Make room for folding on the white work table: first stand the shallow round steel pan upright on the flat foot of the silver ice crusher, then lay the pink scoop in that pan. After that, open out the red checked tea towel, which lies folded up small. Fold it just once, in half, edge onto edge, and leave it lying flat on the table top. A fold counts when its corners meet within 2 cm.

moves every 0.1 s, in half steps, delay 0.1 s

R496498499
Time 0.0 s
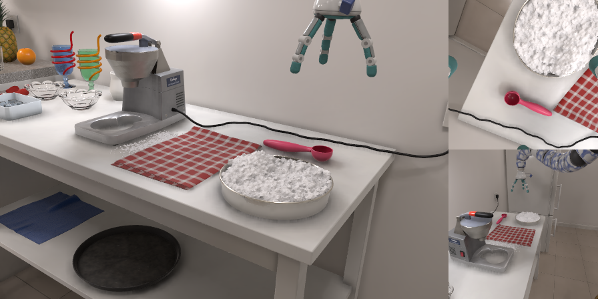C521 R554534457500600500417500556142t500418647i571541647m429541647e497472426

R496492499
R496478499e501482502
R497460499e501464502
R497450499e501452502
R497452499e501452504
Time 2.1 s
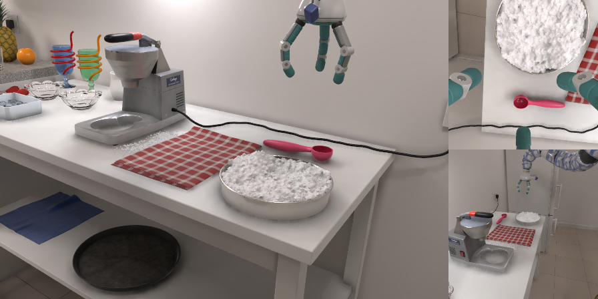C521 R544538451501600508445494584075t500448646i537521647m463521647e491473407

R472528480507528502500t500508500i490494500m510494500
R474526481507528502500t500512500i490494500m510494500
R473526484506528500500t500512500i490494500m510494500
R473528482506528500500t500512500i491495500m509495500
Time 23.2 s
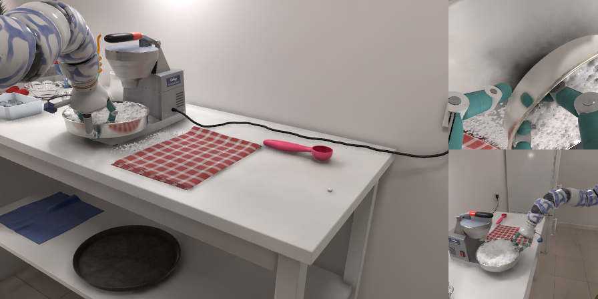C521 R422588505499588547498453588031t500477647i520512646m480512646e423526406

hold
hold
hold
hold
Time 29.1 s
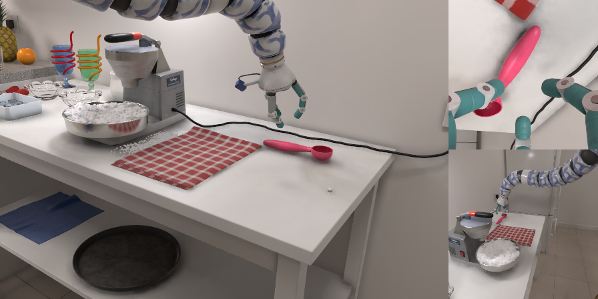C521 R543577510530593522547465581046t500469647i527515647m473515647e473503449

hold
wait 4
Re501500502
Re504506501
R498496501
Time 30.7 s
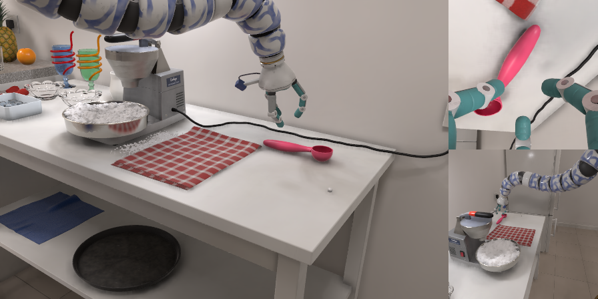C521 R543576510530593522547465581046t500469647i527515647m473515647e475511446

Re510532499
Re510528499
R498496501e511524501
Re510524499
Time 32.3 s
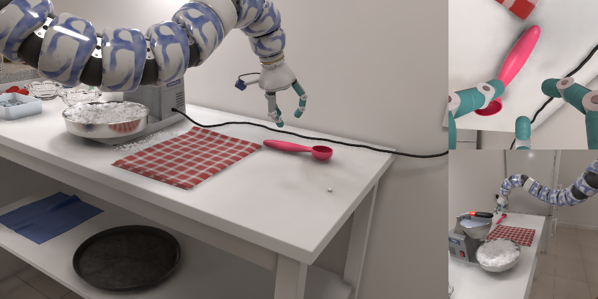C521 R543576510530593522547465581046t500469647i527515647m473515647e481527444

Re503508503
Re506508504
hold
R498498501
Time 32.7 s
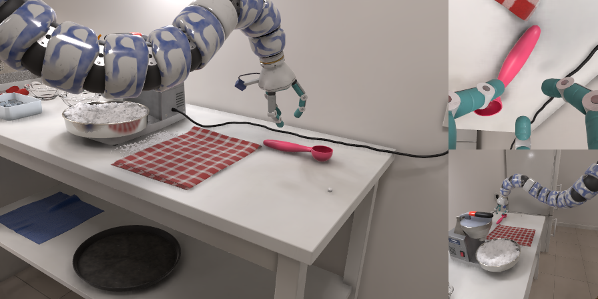C521 R543576510530593522547465581046t500469647i527515647m473515647e482528444

hold
hold
hold
R497506497498500505500
R497514492498500511500
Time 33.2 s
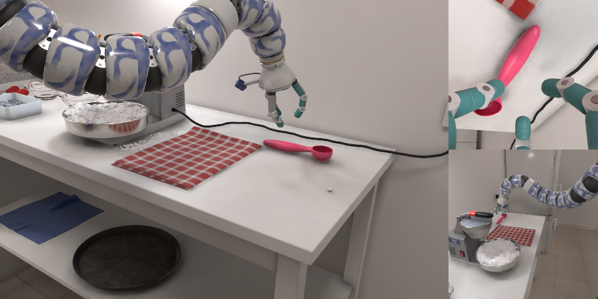C521 R543577509529593521548467581046t500469647i527515647m473515647e482528444

R497524486496498520500
R499528484496498525500
R499526484496498525500
R497522486496500520500
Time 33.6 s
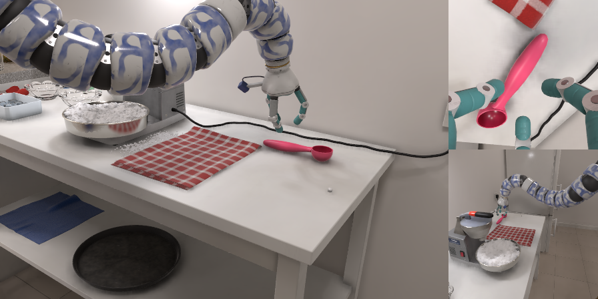C521 R543581507518596520550474582046t500469647i527515647m473515647e486527446

R495514491
R496506495498500507500
hold
hold
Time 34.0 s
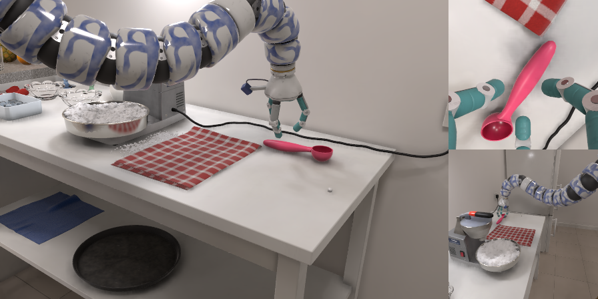C521 R542583506512597519552478583046t500469647i527515647m473515647e487526448

hold
R503508508496500501500
R508518516491500505500
R511530526486500509500
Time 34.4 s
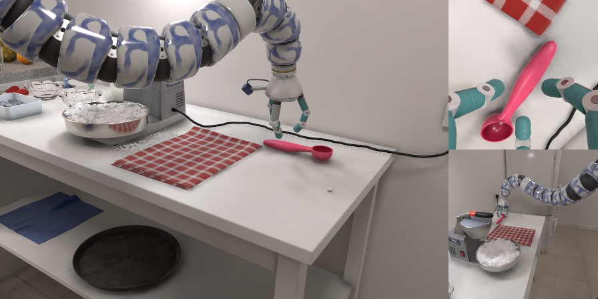C521 R543585507511598517552480583046t500469647i527515647m473515647e487525451

R511538532482500510500
R507542525484500508500
R505540520487500505500
R501540508
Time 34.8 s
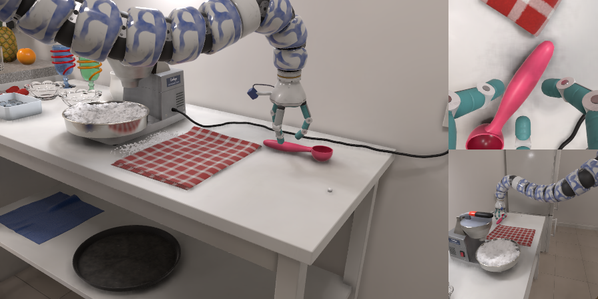C521 R545592511505599509553490584046t500469647i527515647m473515647e488521466

R499532504
R497524499
hold
hold
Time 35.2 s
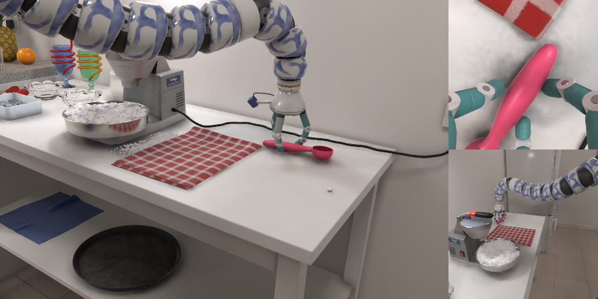C521 R545596512505600507553491584046t500469647i527515647m473515647e487521469

hold
hold
Rt500505500i495497500m505498500
hold
Rt500505500i495497500m505497500
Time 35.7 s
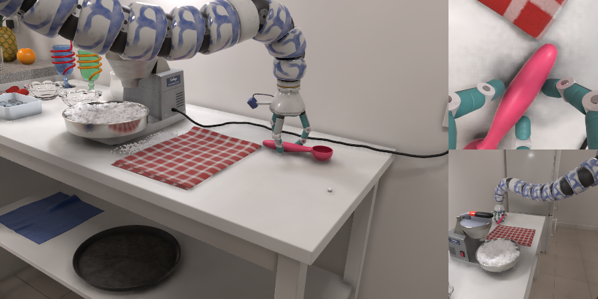C521 R545596512505600507553491584042t500471647i525514647m475514647e487521469

Rt500500499i499500500m505497500
Rt500504498i494497497m504497498
Rt500511496i487492494m511493495
Rt500517494i482489491m516490491
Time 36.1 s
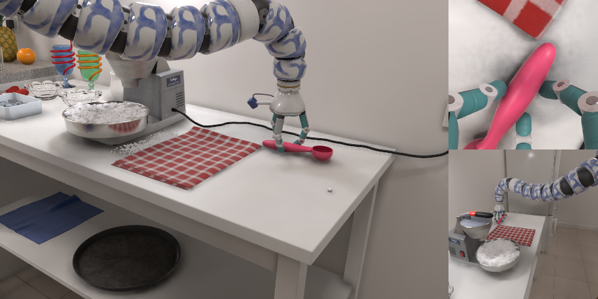C521 R545596512505600507553491584034t500472646i520513646m480513646e487521469

Rt500517493i485489492m516489491
Rt500516494i487489493m513489493
R497498499m510490494
hold
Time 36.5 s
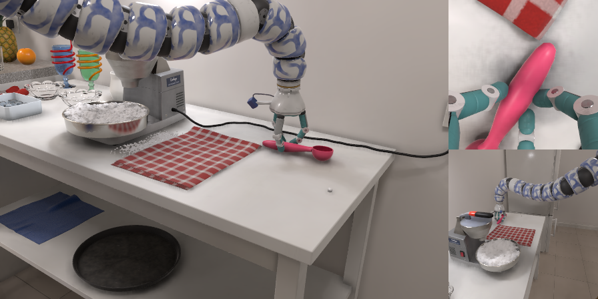C521 R545596512505600507553491584024t500474646i512512643m488512643e487521469

Rt500516494
hold
Ri493489495
R497494499
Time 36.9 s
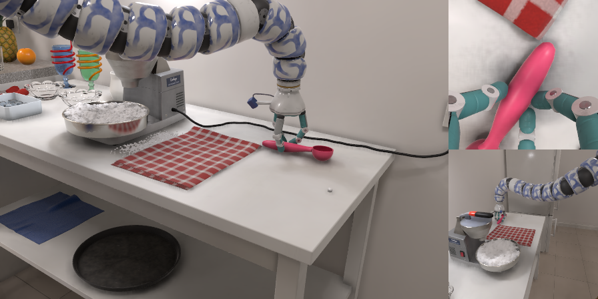C521 R545596512505600507553491584023t500474646i510512643m489512643e487521469

R494480494505500496500
R489460487511500494500
R485438476516500490500t500517493i494489494m507489494
R481426470519500489500e497512389
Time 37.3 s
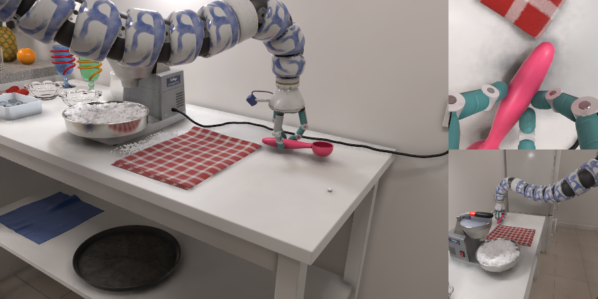C521 R545591511508599512553486584023t500474646i510512643m489512643e487524461

R478432472519498489500
R480442479516498492500
R485462486
R494478494506500498500
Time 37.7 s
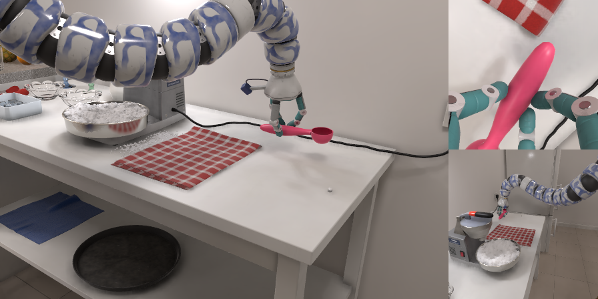C521 R542581507514597521551475582023t500474646i510512643m489512643e487525446

Ri495488495m506488495
hold
R497498497
hold
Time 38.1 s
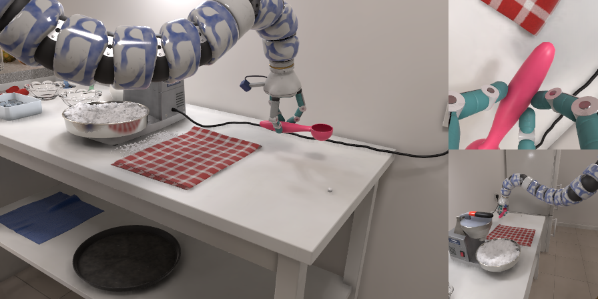C521 R542581507514597522551474582023t500474646i510512643m489512643e487525445

R487496498502498499500
R468490498504496499500
R442484499507492495500
R419476498509486495500e477510438
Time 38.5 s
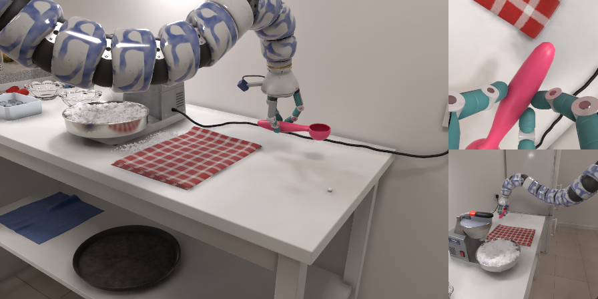C521 R537579507515596524549471583023t500474646i510512643m489512643e486526441

R403472500511484494500i496487495m506487494
R396470500513482495500e473492423
R401478501511484496500
R418480501509486497500e483486445
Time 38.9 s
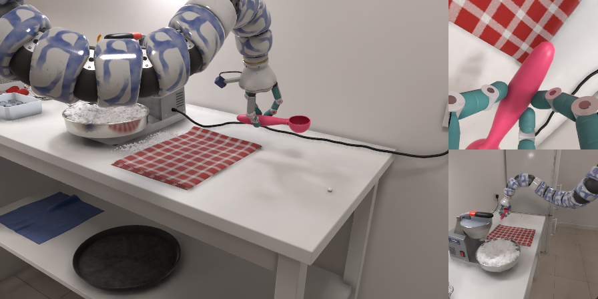C521 R523575507516594531541465584023t500473646i510511643m489512643e481527429

R441486501506490500500e486496467
hold
R484494501503496501500
hold
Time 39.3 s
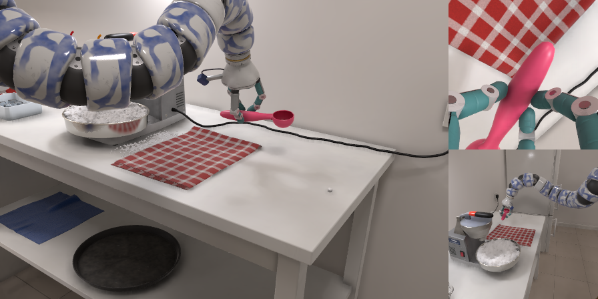C521 R516574507515593534537463585023t500473646i510511643m489512643e480526425

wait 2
R497498499
Ri497486495m505487494
Re498498501
Re496494501
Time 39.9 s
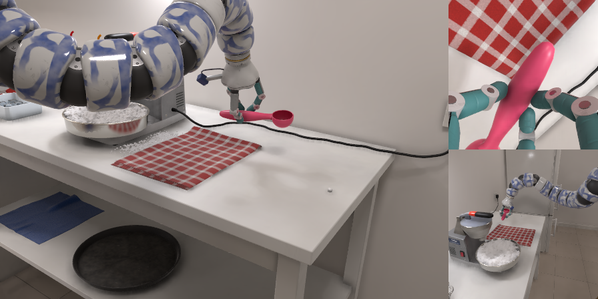C521 R516574507515593534537462585023t500473646i511511643m489511643e480526424

Re494490502
Rm504487495e494488500
R497500499e492486501
Re491482499
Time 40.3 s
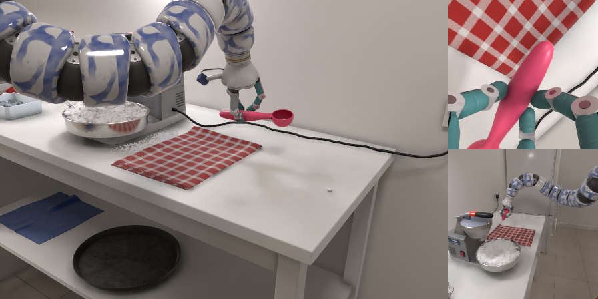C521 R516574507515593534537463585023t500473646i511511643m489511643e479524424

Re489480499
Re487478500
R496498499e487476500
Re485476501
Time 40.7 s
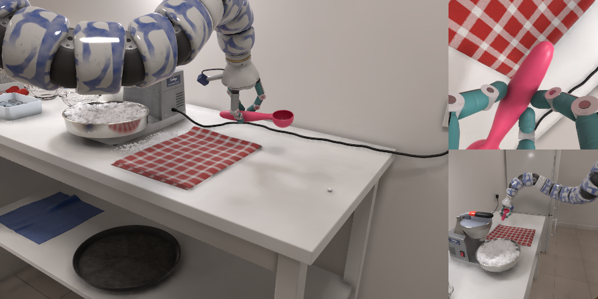C521 R516574507515593534537463585023t500473646i511511643m489511643e477520424

Ri498487496m503486495e486474503
Re486474503
Re486472503
Re486472503
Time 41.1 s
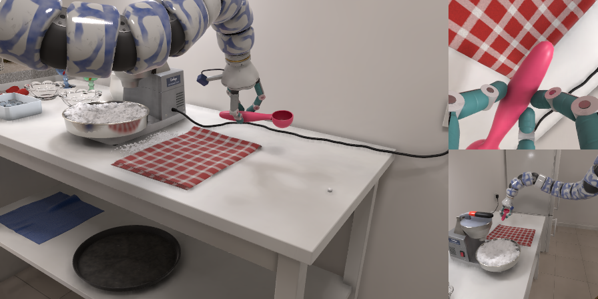C521 R516574507515593534537463585023t500473646i511511643m489511643e475516425

Re486472503
Re489474504
Re489476504
R499496496e491480503
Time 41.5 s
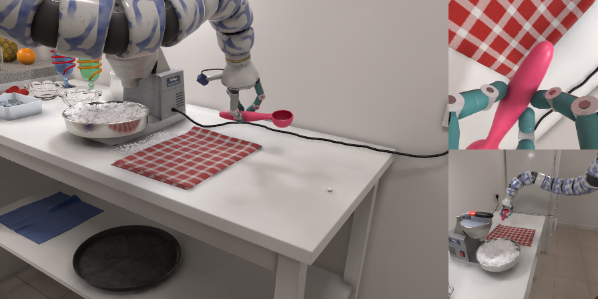C521 R516574507515593535537462585023t500473647i511511643m489511643e473512425

Re492482503
Re492484503
hold
Ri499487497m502486496e497490503
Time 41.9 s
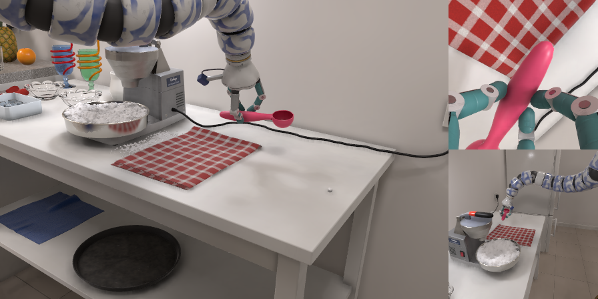C521 R516574507515593534537463585023t500473647i511511643m489511643e471509426

hold
hold
hold
hold
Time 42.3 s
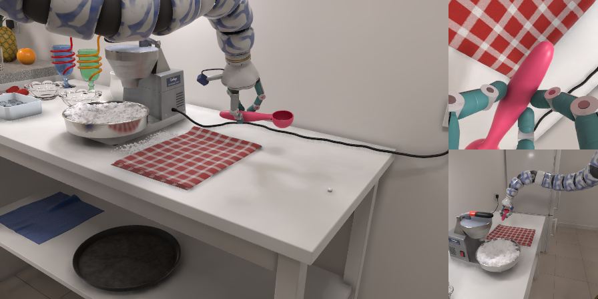C521 R516574507515593534537463585023t500473647i511511644m488511644e471508426

R475492496502498499500
R453490493502496499500
R420484488504494499500
R398480487506492498500i500487496
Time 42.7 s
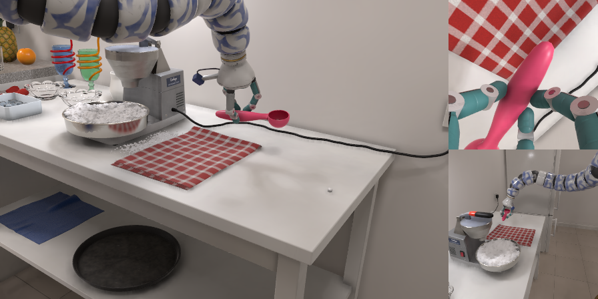C521 R510573506515592535535462585023t500473647i511510644m488510644e469509422

R381480486508490497500
R367484489508488497500
R362486499508488499500
R360490506506490500500
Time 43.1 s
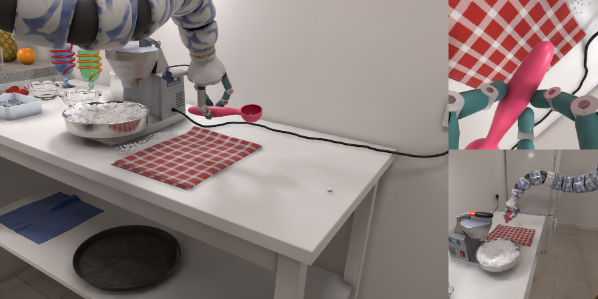C521 R490570504515591540530458586023t500472647i511510643m488510644e461510413

R362494518506492500500e449512486
R364496528504492501500
R366502534504494501500
R363504537503494501500
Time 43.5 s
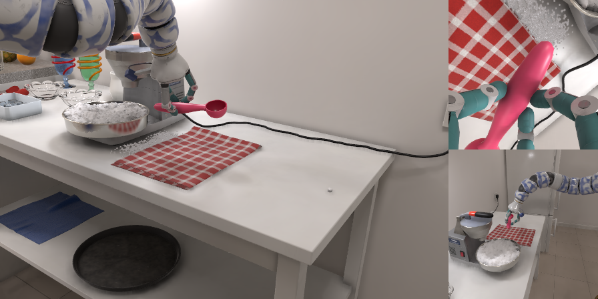C521 R469570508514589543526455586023t500472647i511510643m488510644e452513412

R365504538503494501500
R366502540503494501500
R367502538504494501500e447522535
R365504538e445520538
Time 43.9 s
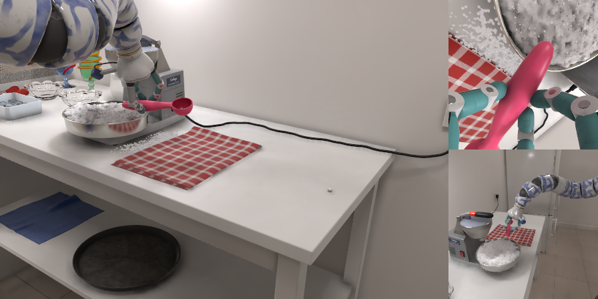C521 R447571514513589544523454585023t500472647i511510643m488510644e443517418

R367504538503494501500
R369506537503494501500
R383506536
R400512535502496499500t500519492i501487497
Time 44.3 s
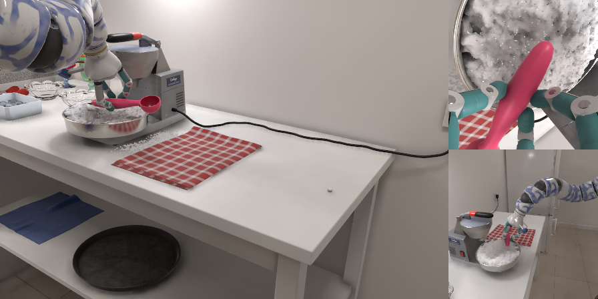C521 R426572520512588546521452585023t500472647i511510643m488510644e433521425

R424518532
R443524530
R460530531
R468532530
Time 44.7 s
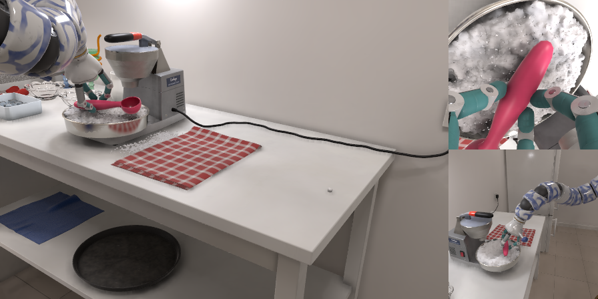C521 R415576526512588547520452585023t500472647i511510643m488510644e428524431

R473534531
R476530527t500519493i491491493m509491493e488512525
R483522519e495506517
R491512510
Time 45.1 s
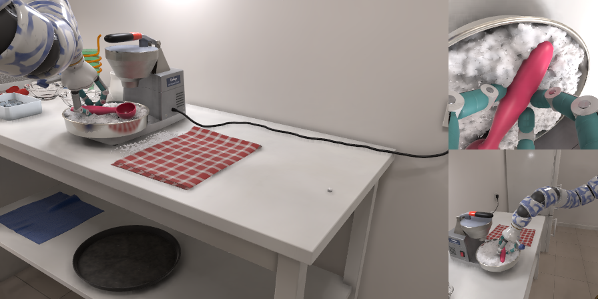C521 R412581530511588547520452585023t500473647i510511643m489512643e425526435

hold
hold
hold
Rt500516494i493492495m507492495
